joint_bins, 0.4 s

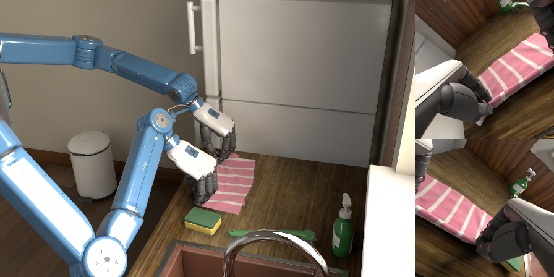R joints 23 34 -33 121 5 -112 76, 648 -291 35, 0 0 -100, 70 -71 0, 0, tips 20 56 177, 30 69 178, 6 70 178, -18 70 173, -40 73 155. L joints 71 16 -87 81 57 -50 26, 794 -133 30, 1 0 -100, -70 72 0, 0, tips 22 -57 178, 30 -76 179, 5 -71 178, -18 -70 172, -39 -73 155. Torso joints 484. Camera 105 -1440 1001, 38 77 -52, 88 -47 -4

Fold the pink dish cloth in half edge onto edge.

127 128 127 129 127 128 129 0 128 128 128 128 128 128 128 128 128 128 128 128 128 128 128 127 129 128 129 127 128 129 0 128 128 128 128 128 128 128 128 128 128 128 128 128 128 128 128
